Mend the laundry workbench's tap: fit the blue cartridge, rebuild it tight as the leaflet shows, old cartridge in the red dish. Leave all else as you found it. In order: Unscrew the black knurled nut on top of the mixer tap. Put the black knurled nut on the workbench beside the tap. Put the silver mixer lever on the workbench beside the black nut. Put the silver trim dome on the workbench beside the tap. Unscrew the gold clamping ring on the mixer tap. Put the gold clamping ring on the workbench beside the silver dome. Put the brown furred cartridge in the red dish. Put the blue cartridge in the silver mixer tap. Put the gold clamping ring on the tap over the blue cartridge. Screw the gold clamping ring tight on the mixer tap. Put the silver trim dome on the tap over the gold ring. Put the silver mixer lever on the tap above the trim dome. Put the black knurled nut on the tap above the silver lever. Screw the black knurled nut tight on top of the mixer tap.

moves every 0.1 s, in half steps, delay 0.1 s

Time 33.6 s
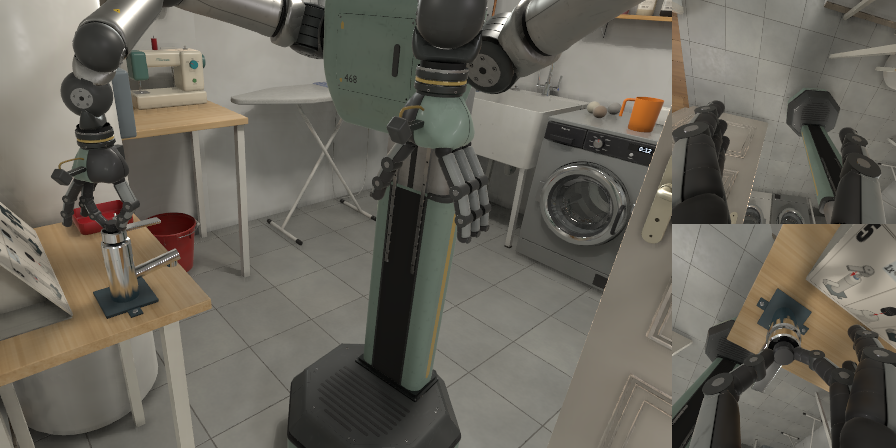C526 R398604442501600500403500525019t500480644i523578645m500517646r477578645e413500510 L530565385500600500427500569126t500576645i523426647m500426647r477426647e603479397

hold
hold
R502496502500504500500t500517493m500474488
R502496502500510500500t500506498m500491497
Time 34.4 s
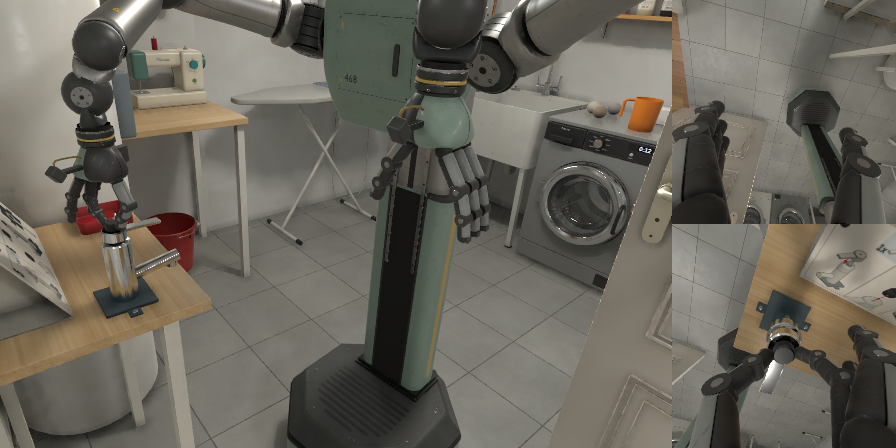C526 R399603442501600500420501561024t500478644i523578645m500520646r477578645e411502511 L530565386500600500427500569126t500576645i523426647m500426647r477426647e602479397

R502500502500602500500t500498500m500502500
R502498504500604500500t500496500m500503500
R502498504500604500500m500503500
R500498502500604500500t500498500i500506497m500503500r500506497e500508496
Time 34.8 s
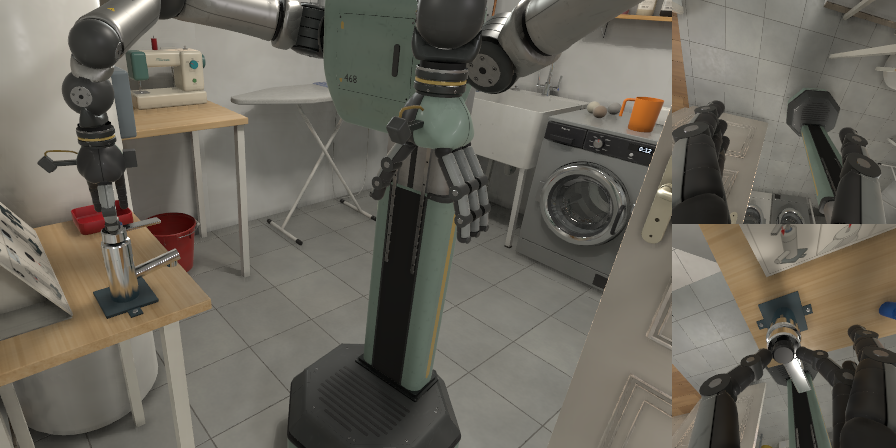C526 R399603442500600499478501597029t500475644i523578645m500522646r477578645e409508513 L530565386500600500427500569126t500576645i523426647m500426647r477426647e602479397

R502500502500604500500t500499500i500513493r500513493e502502494
R502498502500604500500t500499500i500514492r500514492e505498490
R502500502500602500500i500513492m500501500r500513492
R502498502500604500500i500511493r500511493e502502494
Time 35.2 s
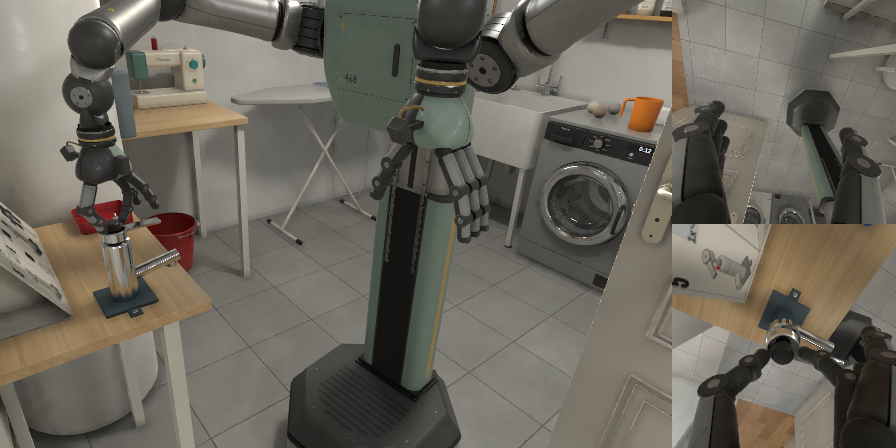C526 R399603442500600499562501579032t500474644i523594636m500524646r477594636e409508512 L530565386500600500427500569126t500576645i523426647m500426647r477426647e602479397

R502500504500606500500i500509494r500509493e502500494
R502498502500604500500i500506495r500506495e502502494
R502498502500604500500i500503497e502504494
R500498500500604500500i500503497e502502496
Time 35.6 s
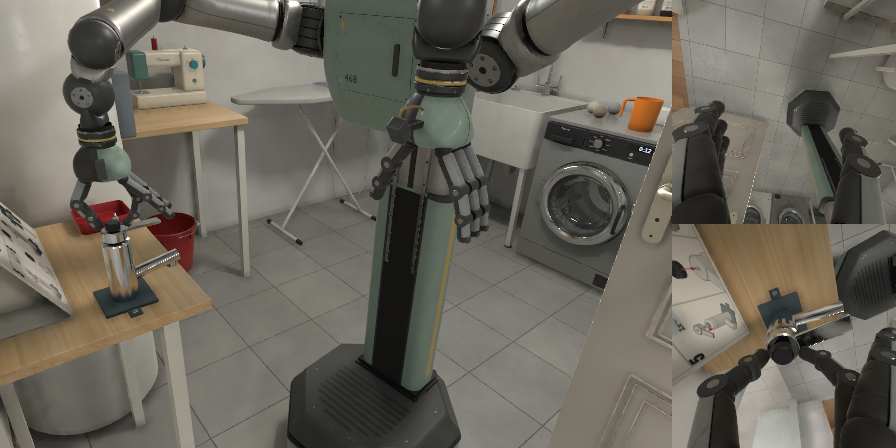C526 R399603442499600500598501520033t500474644i523600632m500525646r477601630e410508512 L530565386500600500427500569126t500576645i523426647m500426647r477426647e602479397

R500498500500602500500r500501499e502502494
R502498502500604500500r500501499e502500496
R502498504500604500500e502502494
R500498504498602500500i500504496e502500494
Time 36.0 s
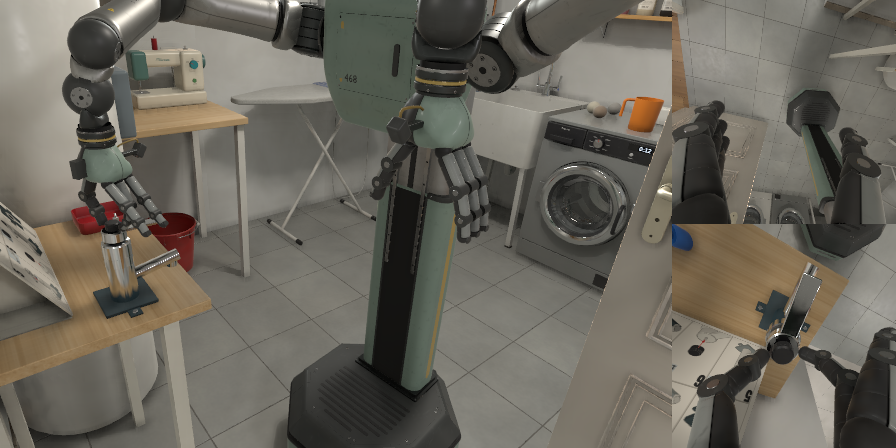C526 R399603442499600500584501445033t500474644i523600632m500525646r477602629e410508512 L530565386500600500427500569126t500576645i523426647m500426647r477426647e602479397

R500498502498604500500e500504498
R500498502500604500500e502502494
R500500504500604498500e502502494
R502498502500604500500e502500496
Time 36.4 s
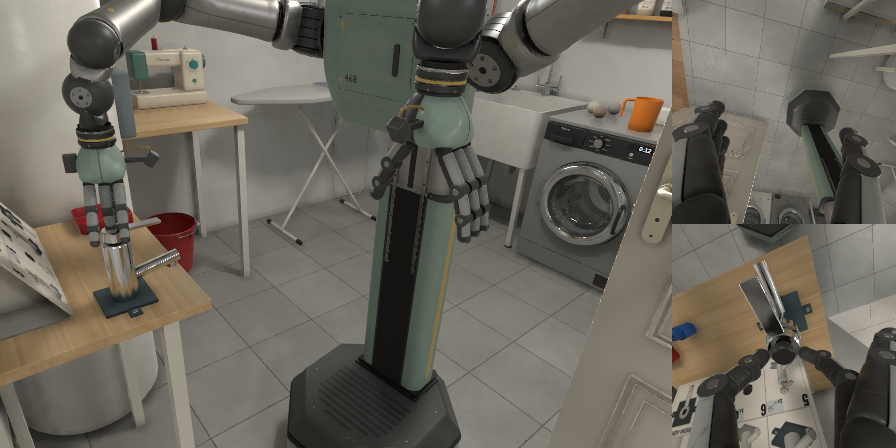C526 R398603442500600500509500400033t500474644i523600631m500525646r477602629e410508512 L530565386500600500427500569126t500576645i523426647m500426647r477426647e602479397

R502498504500604500500e500506498
R500498504500604500500e502502494
R500498504500604500500e502502494
R500496502498596500500
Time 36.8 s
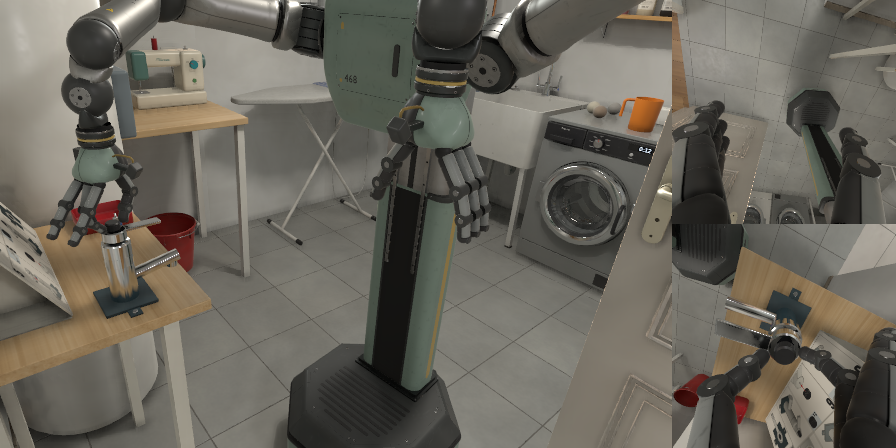C526 R399603442500600501443501418033t500474644i523600631m500525646r477602629e410508512 L530565386500600500427500569126t500576645i523426647m500426647r477426647e602479397

R500500502498560500500
R500500502500520500500
hold
hold
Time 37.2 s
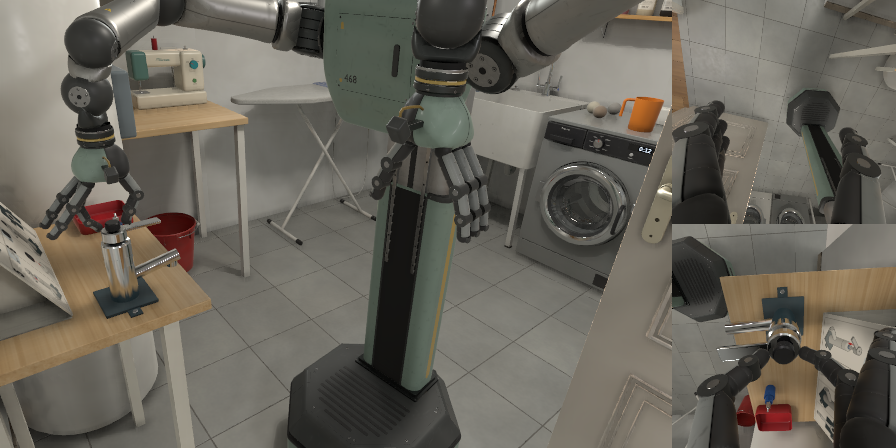C526 R398603442500600500423500436033t500474644i523600631m500525646r477602629e409510512 L530565386500600500427500569126t500576645i523426647m500426647r477426647e602479397

Rt500501500i500502498m500499500
Rt500504500m500496500
hold
Rt500504500i500503497m500496500
Rt500504500m500496500
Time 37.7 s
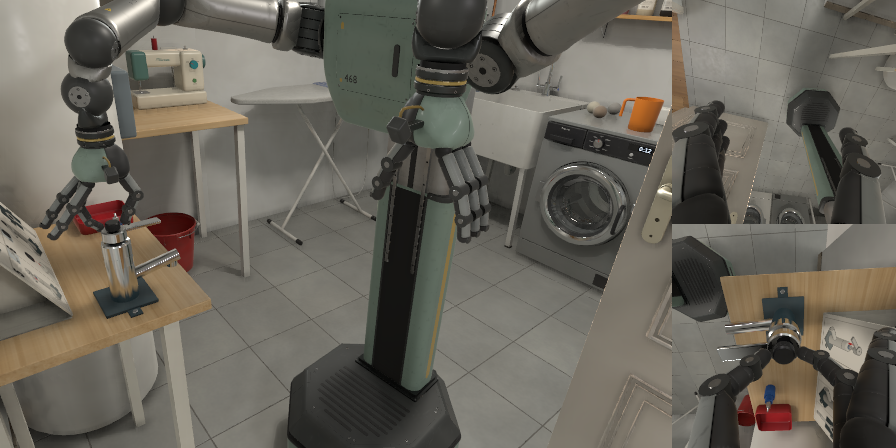C526 R398603442500600500423500436027t500477644i523599632m500521646r477602629e409510512 L530565386500600500427500569126t500576645i523426647m500426647r477426647e602479397

Rt500504500m500496500
Rt500499500m500496500
Rt500509497i500502498m500486495r500498502
Rt500519492i500499500m500471486r500495505
Rt500527488i500496503m500463478r500494505
R502498504500494500500t500525489i500495504m500465480r500494505
